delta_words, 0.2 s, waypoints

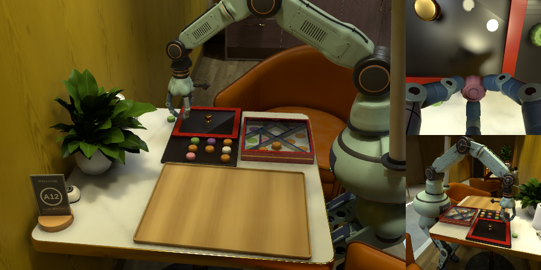R -91 716 1387, -1 100 1, -60 0 -80, 26, tips 0 -21 147, 18 10 147, -18 11 146. Base. Camera 1538, -1 50 86, 100 2 0

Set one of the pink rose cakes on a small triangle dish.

R right 43 near 15 tipaway 0 close 15t500505498i493496497m506497497 B500500500
